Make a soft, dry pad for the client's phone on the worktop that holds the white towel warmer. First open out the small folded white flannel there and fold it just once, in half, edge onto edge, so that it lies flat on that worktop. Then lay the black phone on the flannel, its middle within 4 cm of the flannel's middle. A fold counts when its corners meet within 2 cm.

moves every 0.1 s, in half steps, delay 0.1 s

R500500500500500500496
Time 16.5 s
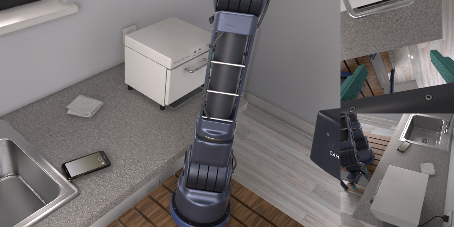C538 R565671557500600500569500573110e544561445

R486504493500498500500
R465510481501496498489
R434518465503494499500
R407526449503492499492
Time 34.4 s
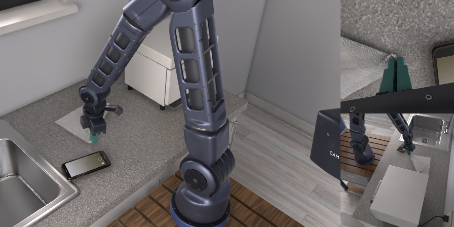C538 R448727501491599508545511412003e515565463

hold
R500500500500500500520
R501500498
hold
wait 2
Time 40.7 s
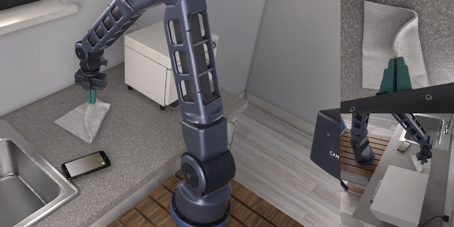C538 R444713543496600501598504479002e518568481

R608480483502474504500
R609504485502474504500
R605530487502476504500
R600550488502476504500
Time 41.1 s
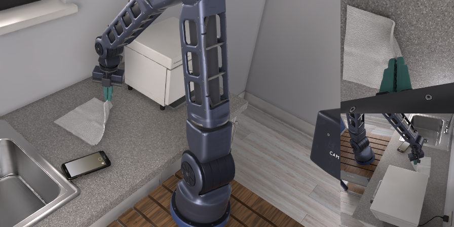C538 R461710541494600501600507493002e527565472

R587566489502476504500
R574576490502478504500
R559574491502480504500
R543564493501484503500
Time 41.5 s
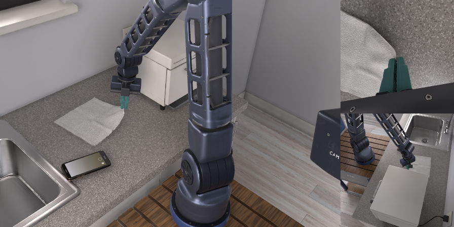C538 R475720539491600502599509505002e529565476

R525542495
R514522497
hold
hold
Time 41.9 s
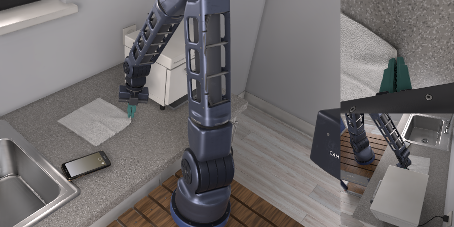C538 R479727538490599501599510511002e528566480

hold
R500500500500500500520
R503500499
hold
hold
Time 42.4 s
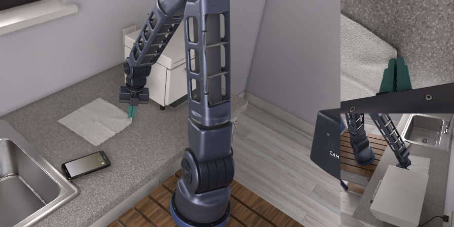C538 R480727538490599501599510511021e529566480

hold
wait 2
R508476498
R513456492500502500500
R501450477500522500500
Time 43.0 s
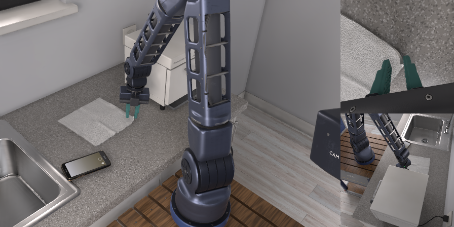C538 R480726538490599501599510511022e530565477

R482460459500544500503
R460476442498566499500
R445486431498576499500
R437494429497582501500
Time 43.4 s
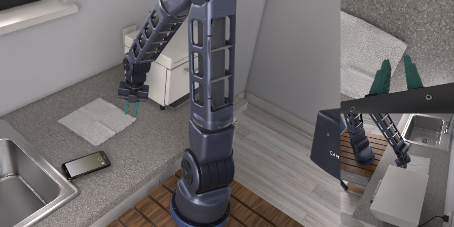C538 R477720532491600503599510487025e531563467

R437496429497580501500
R446504437497572501500
R455514448497558501500
R472528467497538501500
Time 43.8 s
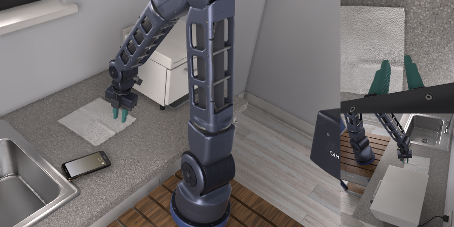C538 R468719521493600506585509447025e528563463

R483538482
R493532493500508500500
hold
R500508500
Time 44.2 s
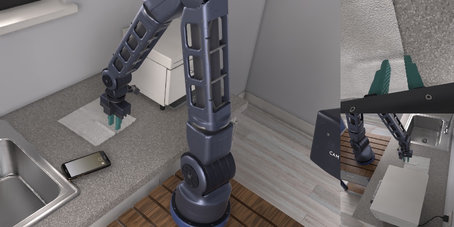C538 R465724518493600506577509437025e524564467

hold
hold
hold
hold
R501504498500502500500
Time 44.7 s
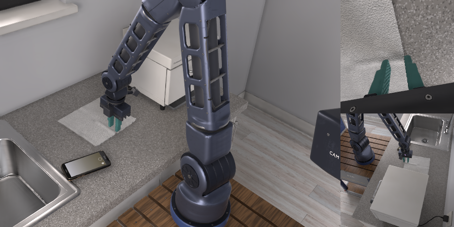C538 R465725518493600506577509437025e524564467

R504508498499504502500
R505510496
R504512498
R501512498500502500500
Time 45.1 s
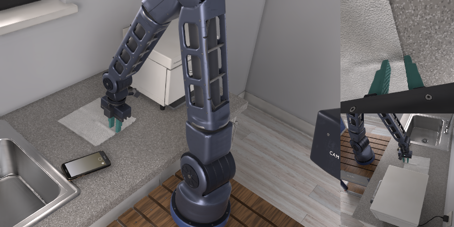C538 R465726517493600506576509436025e523564468

R500514500
R500514500
R500514500
R500514500e495504518
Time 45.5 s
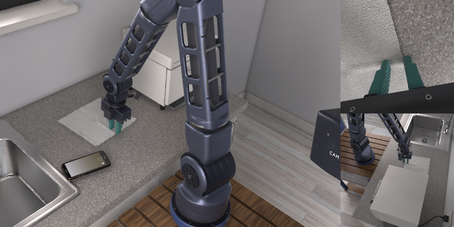C538 R466729517493600506576509435025e522565470

R500514500
R500514500
R500514500
R500512500
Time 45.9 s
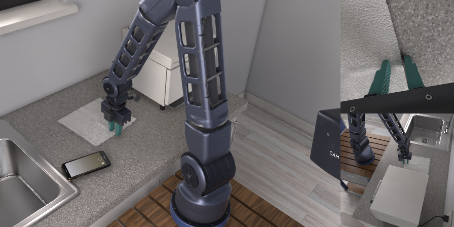C538 R465731517493600506576509435025e521566473

R500500500
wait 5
R500502500500498500475
hold
hold
R500502500498500499500
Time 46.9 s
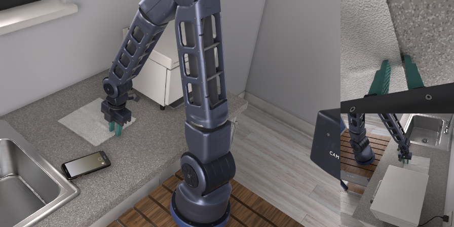C538 R465731517493600506576509436025e521566473

hold
hold
R501504498
hold
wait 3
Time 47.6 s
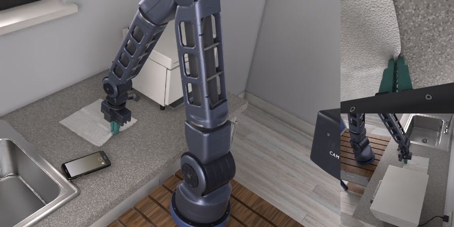C538 R465731517493600506576509436004e521566473

R492480509498500496500
R479454517496500495500
R462428532494500494500
R446414544494500491500
R431418555492500490500
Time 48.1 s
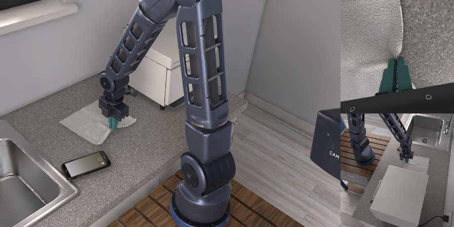C538 R462724521496600504576506436004e523565470

R420430564491498489500
R412452573491498489500
R407474577491498489500
R405504576491500489500
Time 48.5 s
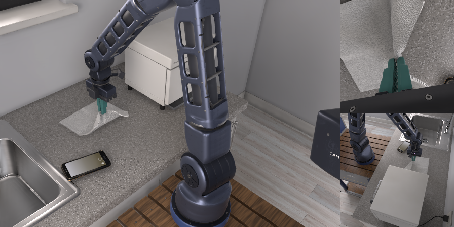C538 R449713531501600499577498436004e517567477

R409530574491500489500
R420554564492500490500
R434566555494500491500e422560594
R449568540494500494500
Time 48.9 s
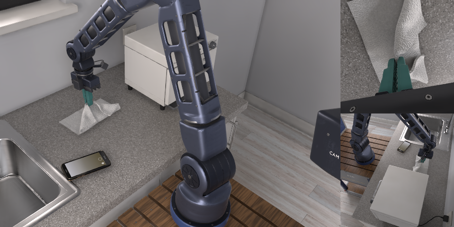C538 R435718542508600494577490437004e503576492

R464560531494500494500
R478540519
hold
hold
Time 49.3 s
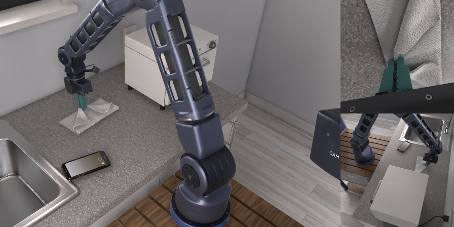C538 R430726547511599491576486437004e497582500

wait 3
R500500500500500500520
R499500502
hold
hold
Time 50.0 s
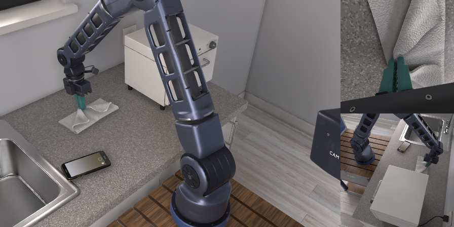C538 R429727547511599491576486437004e497582500

hold
hold
hold
hold
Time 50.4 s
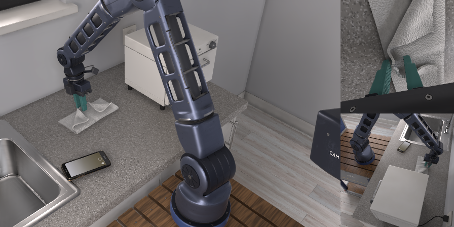C538 R429727547511599491576486437024e497582500

hold
hold
hold
hold
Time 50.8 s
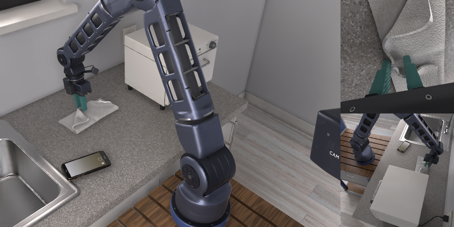C538 R429727547511599491576486437024e497582500

hold
hold
hold
R496496492508500510500
R491494482515500517500
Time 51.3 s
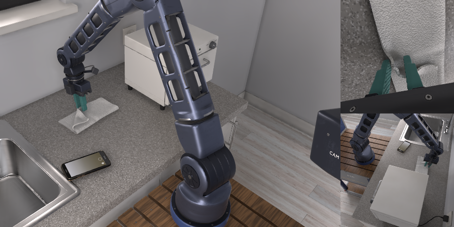C538 R429727547510599492577487437024e497582500

R475492466515500520500
R455494455513500516500
R438496446
R428496439
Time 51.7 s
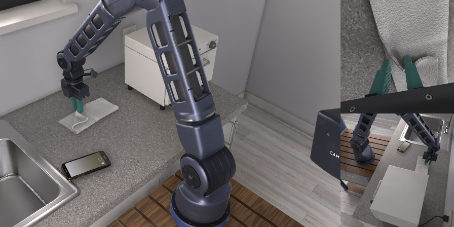C538 R423726541501600499577499436024e497579494

R427484441
R432470444
R440448452
R452438460
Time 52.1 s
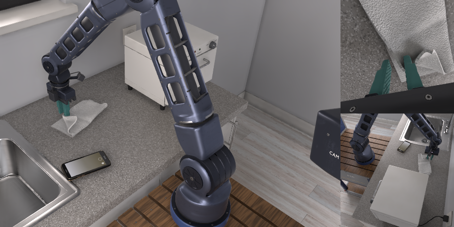C538 R412722532500600500577500436024e494579489

R469448474
hold
hold
hold
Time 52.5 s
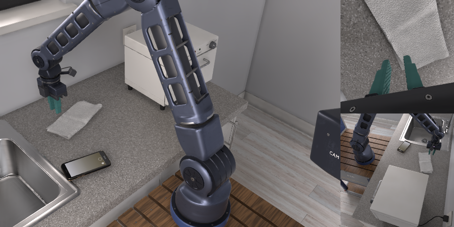C538 R408716529500600500577500436024e494577486

hold
hold
R510500524500510500497
R524502550500522500500e507504519
R539504585500538500500e510506528
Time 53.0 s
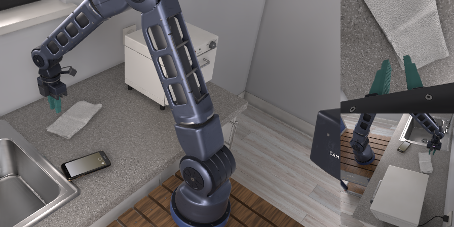C538 R410716532500600500574500433024e495577487

R551506610500548500500
R559506624500556500500
R561508628500556500500
R554514613500550500500
